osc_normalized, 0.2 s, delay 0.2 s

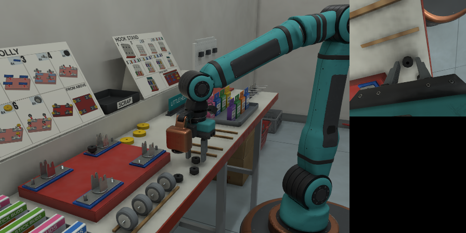R 382 331 25, 0 0 -100, -100 8 0, 42. Base. Camera 38 1196 447, 41 -86 -30, -90 -43 -2

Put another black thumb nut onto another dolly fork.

[0.002, 0.001, -0.002, 0.000, 0.000, 0.000, 0.24, 0.000, 0.000, 0.000]
